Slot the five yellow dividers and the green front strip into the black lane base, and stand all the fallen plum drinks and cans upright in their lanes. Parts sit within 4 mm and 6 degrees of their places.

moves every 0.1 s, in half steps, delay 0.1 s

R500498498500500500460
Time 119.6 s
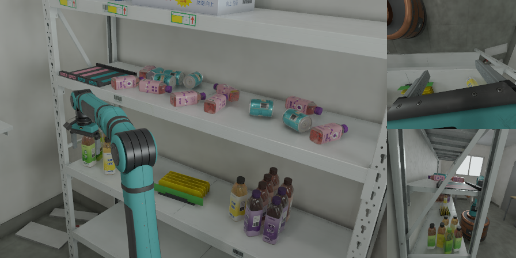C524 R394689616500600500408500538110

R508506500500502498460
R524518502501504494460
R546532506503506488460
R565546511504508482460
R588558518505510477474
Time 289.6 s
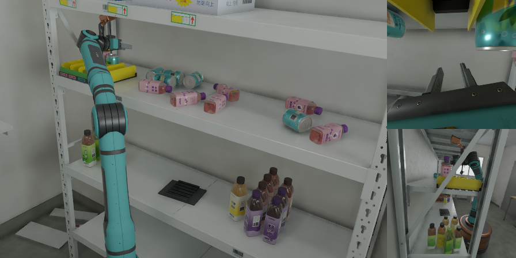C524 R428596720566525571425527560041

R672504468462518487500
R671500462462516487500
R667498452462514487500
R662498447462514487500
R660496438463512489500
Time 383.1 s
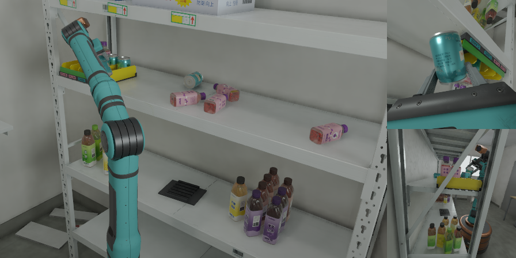C524 R401602663519564574410542488065

R424498466519528552500
R432498474518524547500
R442496483517520541500
R460494495515512532500
R479494503513504522500
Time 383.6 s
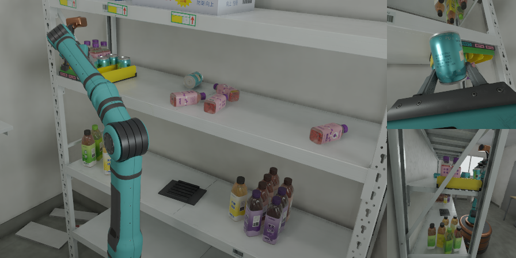C524 R386602658512559580401508509065

R493494504
R500494502505500505500
hold
hold
hold
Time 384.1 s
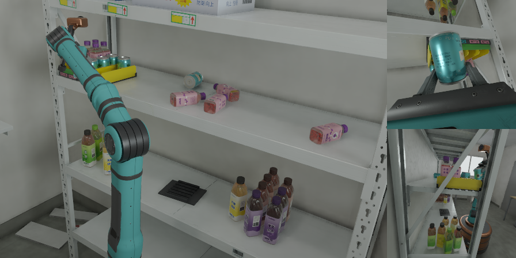C524 R384602659509556582401500510065

R508494510506496499500
R515492526515492499500
R525490545522486501500
R533490555527482500500
R540492565527482500500
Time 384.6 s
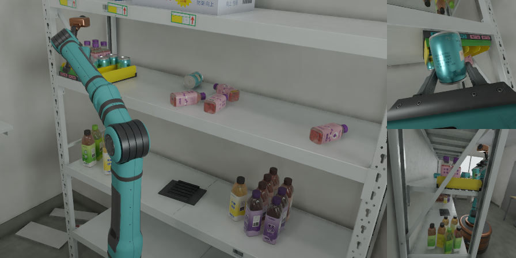C524 R387601664504550587400500505065

R549496573525484500500
R552500578516488500500
R556502579
R557502581504498499500
R559502581
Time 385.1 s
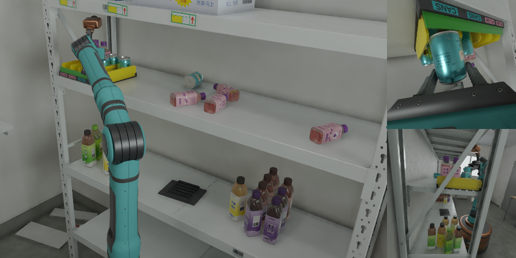C524 R397601680496538592400500496065

R558498579
R555494572502500500500
R546500560
R537510545
R524524528
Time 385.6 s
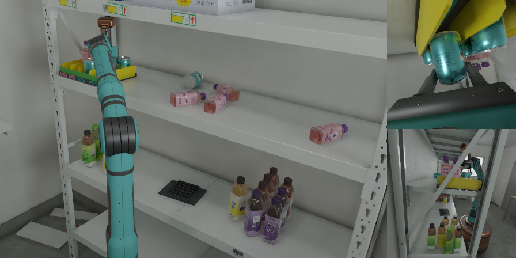C524 R407602696496538592400500495065

R517532514
R511536505
R508534502
R504528501
R502524500
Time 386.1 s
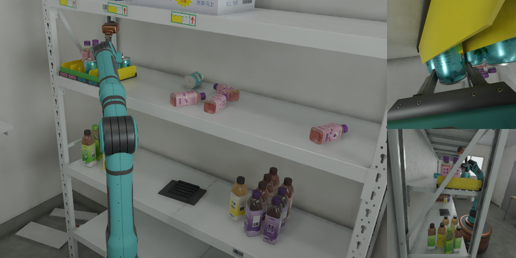C524 R410609700496538593400500496065

hold
hold
hold
hold
R501498496500500500514
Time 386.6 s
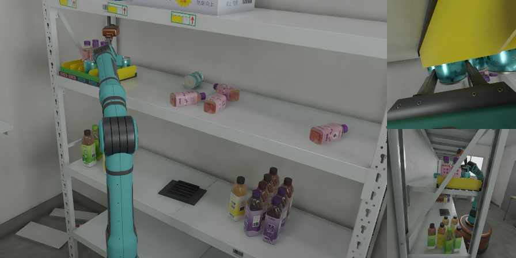C524 R410612700496538593400500496065

R501498496500500500505
hold
hold
R502492490
R501480478
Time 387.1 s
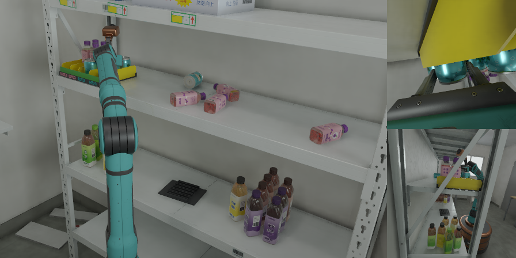C524 R410612700496538593400500496070

R500466463
R501456451
R504452448
R506452446
R515456452500502500500
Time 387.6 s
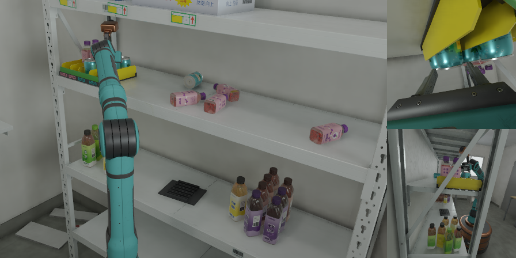C524 R410605693496538593400500496070

R529466462498504500500
R552478477496508501500
R578490491492514500500
R606498502488518499500
R628506505485522501500
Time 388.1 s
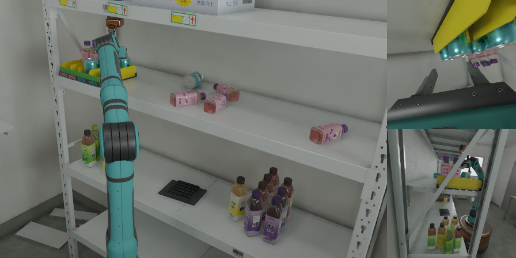C524 R420600687501541591400500501070

R647508503482526500500
R661512498481528502500
R666514491479528501500
R670518484477528501500
R668518473477526503500
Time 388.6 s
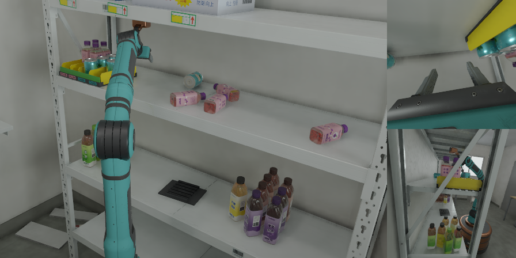C524 R451603688516552584402500519070

R668516465476526505500
R664514456478526505500
R657516452478524507500
R641514450478522507500
R619512454480518508500
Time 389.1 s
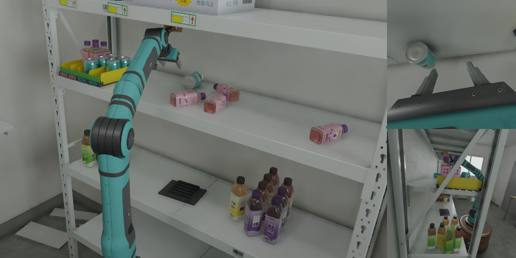C524 R485607681526566570406500535070

R593510460484516507500
R569508467489512504500
R545506475491508502500
R524502485
hold
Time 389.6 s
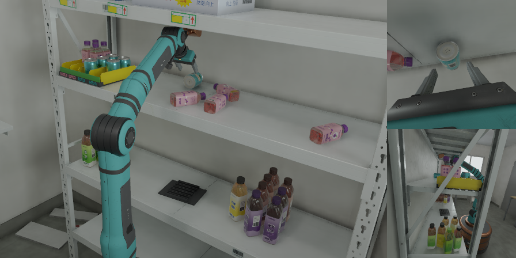C524 R502609674529574561410500543070

hold
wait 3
R497498497
R496498499
hold
hold
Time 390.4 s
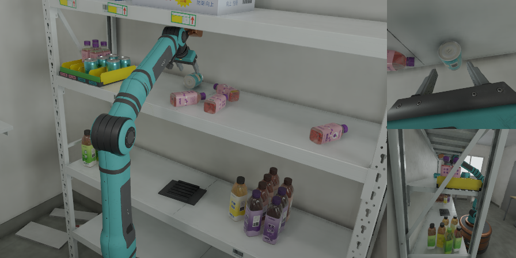C524 R503609674530574560410500544070

R499498498
hold
hold
R504512507500500500515
R509526516
R515540526
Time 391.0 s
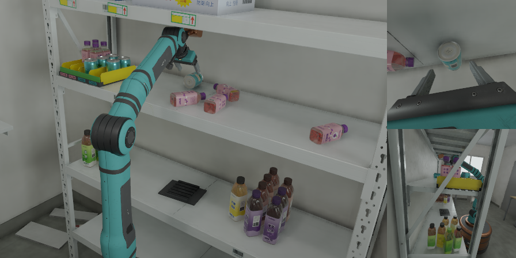C524 R503610674530574560410500544085

R516546530
R518546531
R516542530
R514538528
R513536525
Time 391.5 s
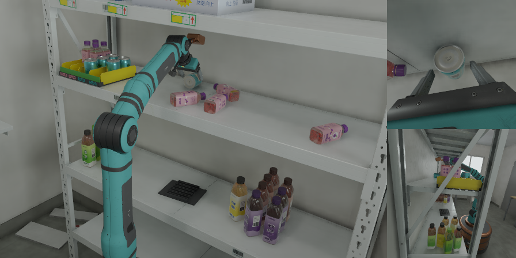C524 R506620681529574560410500544085

R511532523
R508526518
R506516512
hold
hold
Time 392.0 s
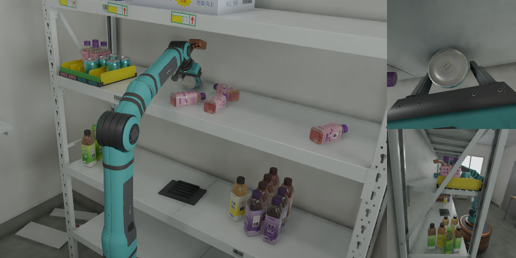C524 R508626686529574560410500544085

hold
R499498498500500500460
R499498498500500500460
R499498498500500500460
R500498498502500500490
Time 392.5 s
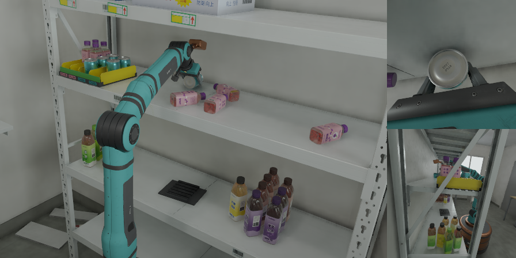C524 R508626686529574560410500544066

R500494498502500500490
R500482500500500500490
R500468500500502500500
R502456499498510501500
R503454495497522503500
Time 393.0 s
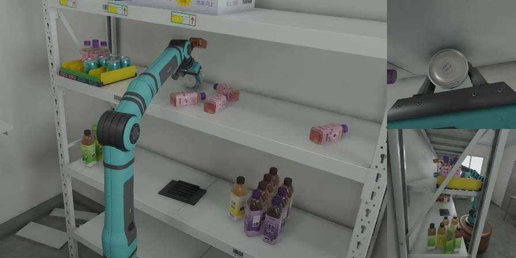C524 R509624686530575560410500544066

R508462492495536505500
R510472490492550506500
R513482489490562506500
R515490489491572504500
R513494489494578501500
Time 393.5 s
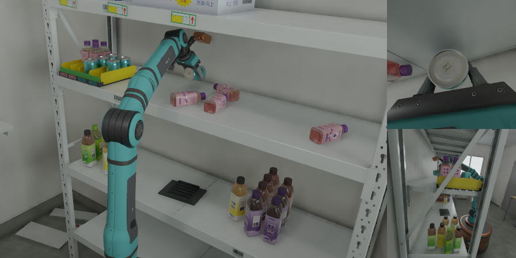C524 R511618685542579545428499570066

R509496488497582497500
R505498489499584494500
R498502491500582492500
R493508494500574490500
R488512497501564488500
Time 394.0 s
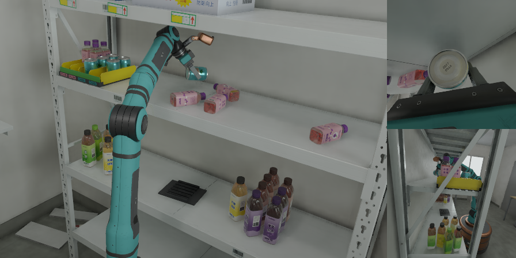C524 R512618683561578513479500598066

R488520499500550490500
R489526502502538492500
R493530503
R496528501
R499518498
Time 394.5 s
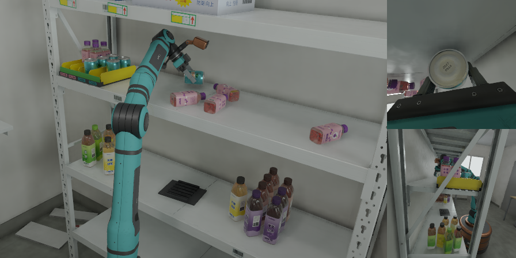C524 R510624684567574494509500600066

R499506496500502500500
hold
hold
hold
hold
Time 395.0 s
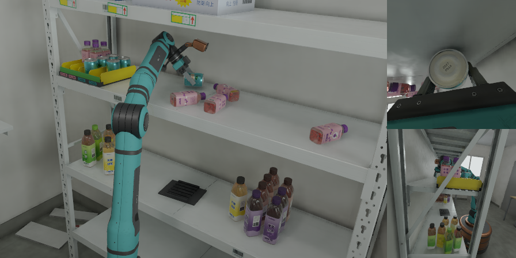C524 R510626684566574493510500599066

hold
R500496498
hold
R503496497
hold
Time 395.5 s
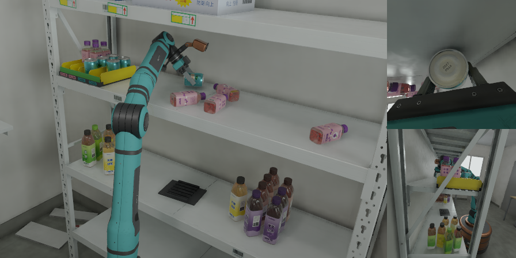C524 R510626684566574493510500599066

R501496496
hold
hold
R500496498500500500514
R500496498500500500512
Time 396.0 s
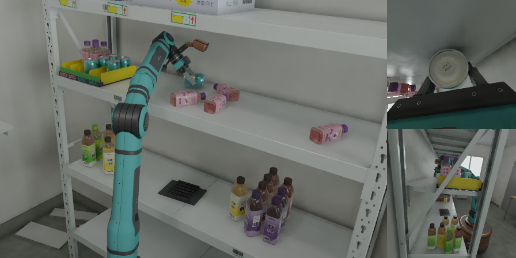C524 R510626684566574493510500599066

hold
hold
R495492497
R482480498
R478468499
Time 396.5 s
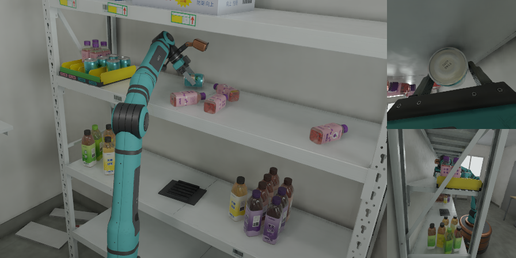C524 R510625684566574493510500599078

R482458498504498499500
R503452488506496499500
R526444475513494499500
R548440462514492501500
R562442453516490504500
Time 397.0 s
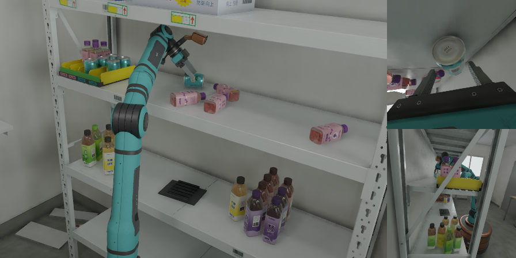C524 R509616682567574498508496600078

R570458446510490510500
R570480436506488518500
R566506427502486527500
R560528417500482537500
R544540416499476547500
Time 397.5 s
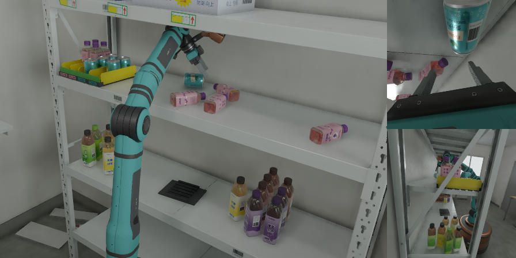C524 R524611670557582507500491600078

R523544417501468556500
R506536421509462560500
R493524424519458558500
R487506425529456554500
R482486426536456549500
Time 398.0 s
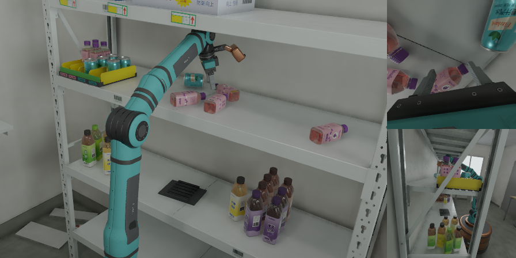C524 R528619654517596521480482596078

R477466421540458542500
R472452416539462536500
R473448412535468527500
R478456409527474518500
R489470415518482510500
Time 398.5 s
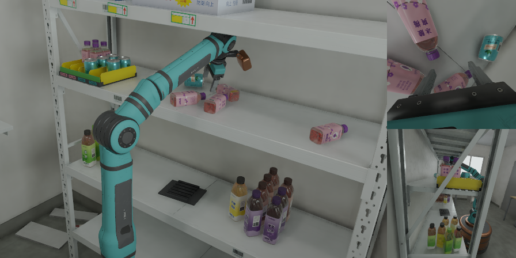C524 R523612636482587546464451579078

R497486425509488506500
R500496447
R501498469
hold
hold
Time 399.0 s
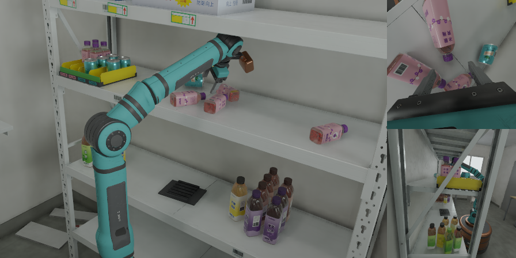C524 R523610624475583549461445574078

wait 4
R496500499
hold
hold
hold
R493512504493500496473
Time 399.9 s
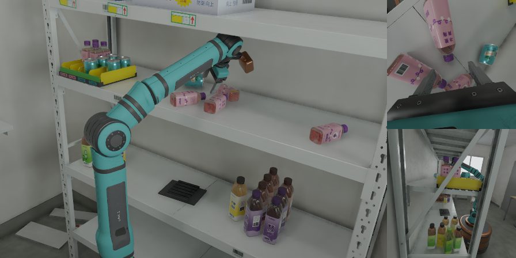C524 R523610624475584549461445574078

R490526510485498494500
R484536517477498493500
R481540520473498494500
R479540520471498493500
R479540518471498491500
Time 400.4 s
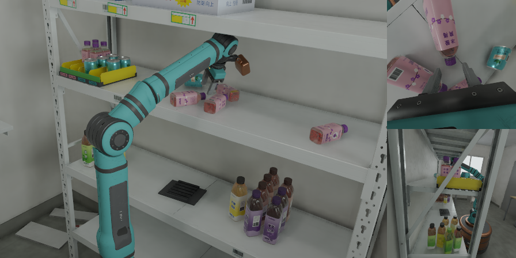C524 R521617627478590537458457580051

R484540515473498492500
R487540513477498493500
R490538510484500496500
R490534506490500498500
R494522501
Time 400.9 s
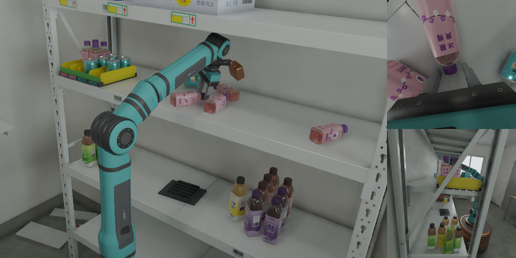C524 R518625631482596521456473585051

hold
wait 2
R499498498
hold
R499498498500500500460
R499498498500500500460
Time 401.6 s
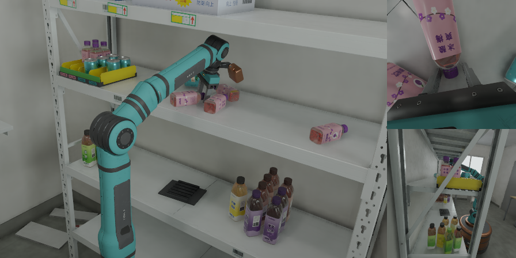C524 R517628631482596520455474586051

R499498498500500500460
hold
R498492500
R498482500
R495468503502498499500
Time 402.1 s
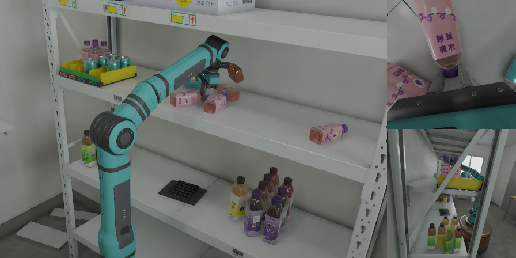C524 R517628631482596520456474586029

R488458509506496499500
R479454522513494499500
R467456537519492498500
R461460544521492497500
R460462542521492497500
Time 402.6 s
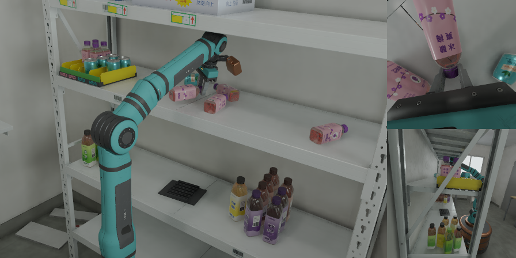C524 R515621634483595525452470583029

R468470532517492498500
R480480516
hold
hold
R499496498500500502500
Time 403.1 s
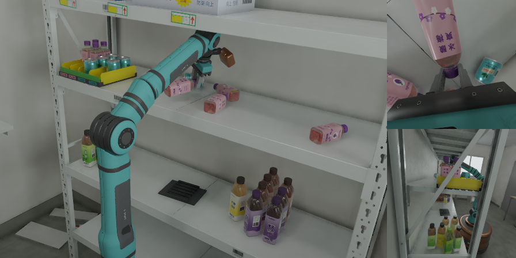C524 R509616641484593534448463577029

hold
R496496499
R483490510506498501500
R466482525512494501500
R443476544518490500500
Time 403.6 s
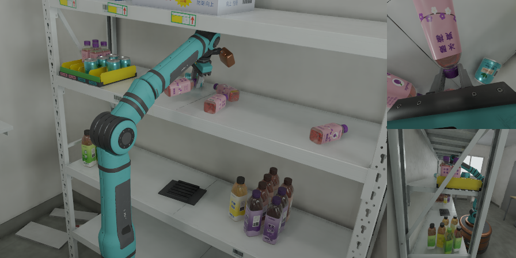C524 R509616641484592535448462576029

R422472560524486502500
R400476576526482504500
R385482582525480506500
R367490580522480509500
R352494571520480511500
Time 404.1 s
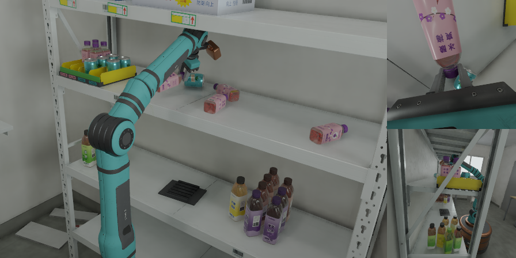C524 R493612654479586547441451564029

R339496557517480514500
R330496545513480513500
R324496533509478512500
R322500525507478512500
R322502516506476510500
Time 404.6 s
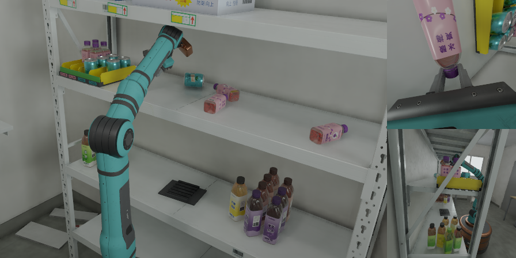C524 R460611667467578552437440549029

R323502504504476509500
R324498488501476506500
R327496474499476504500
R334494464496476499500
R341496461495476495500
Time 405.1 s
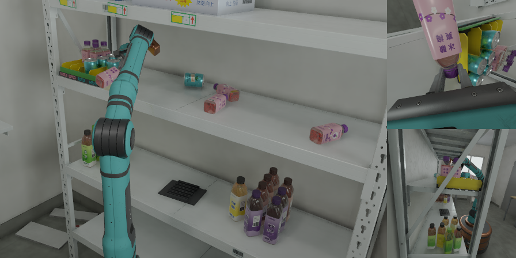C524 R423612668455576548432437536029

R350496465494478488500
R360496476496480483500
R368496494498484473500
R376496514502490464500
R380494538505496454500
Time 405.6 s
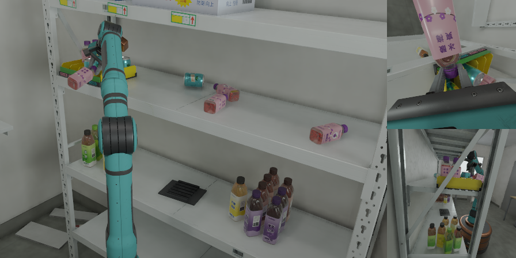C524 R392612663458581539420446527029

R383494555508500446500
R380494565513506443500
R378492566517510444500
R382482557520514449500
R391470545523514454500
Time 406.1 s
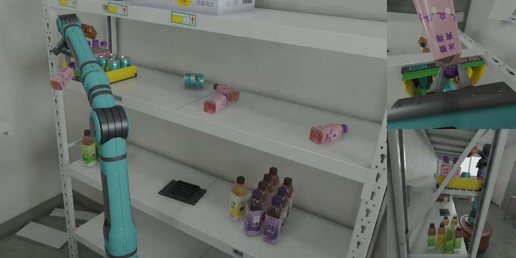C524 R367612674491588546406478525029

R411454531527516461500
R432440519532518468500
R454428512534518477500
R471426510533514481500
R485440511530510484500
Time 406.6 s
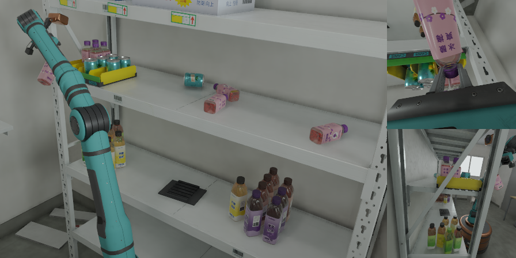C524 R348603682521575562406498534029

R495458513525506487500
R500478508516502493500
R501488502509500498500
hold
R501496496
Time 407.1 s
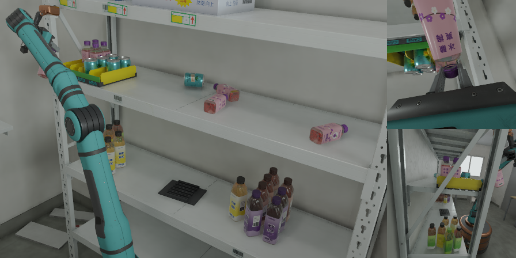C524 R346595684530562572408500538029

hold
hold
hold
hold
R505494495
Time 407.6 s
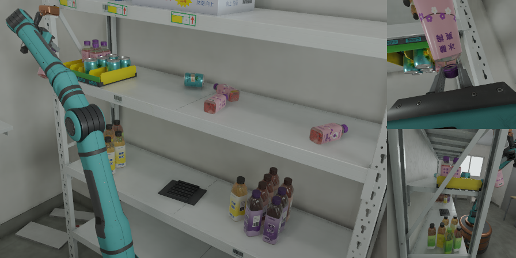C524 R346595684529562573407499538029

hold
hold
hold
hold
R503490503507500496500
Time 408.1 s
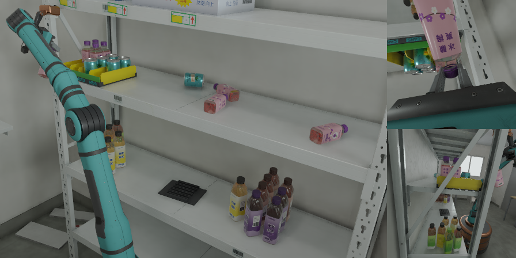C524 R347595684529562573407499538029

R504482511518498492500
R505472522530498486500
R505466530537496484500
R504462536543496481500
R501462539545496482500
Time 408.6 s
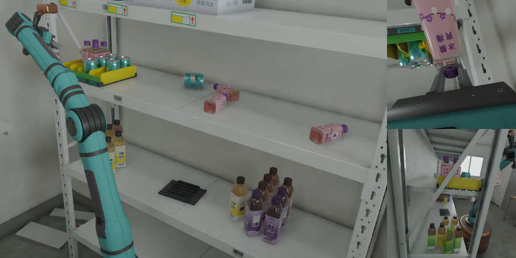C524 R347592688532549581407500537029

R502462537546496480500
R504462536546496480500
R509464539543496481500
R515470542539496482500
R523480551532496487500
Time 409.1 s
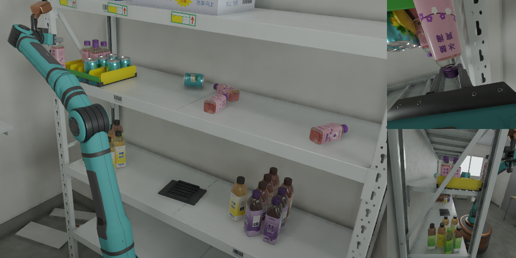C524 R348584697535515592406502535029

R533490555523498489500
R536506549
R536520541
R529530533500500500500
R526532529495500503500
